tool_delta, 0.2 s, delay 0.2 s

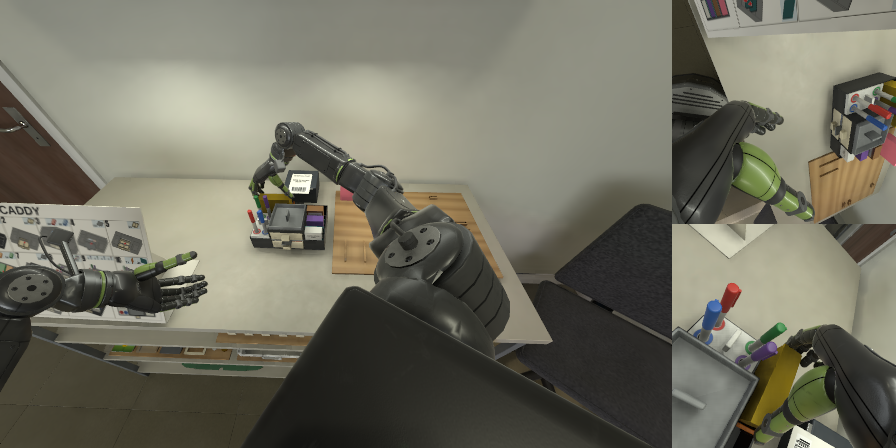R -204 512 594, 11 99 1, -99 11 2, 96, tips 15 -12 123, 21 100 125, 4 101 125, -12 91 121, -27 91 109. L -298 438 273, 83 20 52, 28 -96 -8, 96, tips 15 12 123, 21 -106 124, 4 -106 125, -13 -107 122, -28 -104 102. Base. Head -58 47. Camera 621, 0 73 68, 100 0 0

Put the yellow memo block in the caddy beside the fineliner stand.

R501504520502500500487t500534504i500480502m500488501r500500500l500501499 L500500500t500500500i500500500m500500500 B500500500
